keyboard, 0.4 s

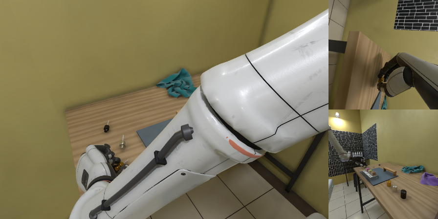R -155 485 385, 31 57 76, -92 0 38, 12, tips 21 47 177, 34 81 179, 9 79 177, -15 59 83, -31 58 75. Camera 513, -2 58 82, 100 3 0

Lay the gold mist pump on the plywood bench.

> z6 thumb 0 -4 0 index 0 4 0 middle 0 3 0
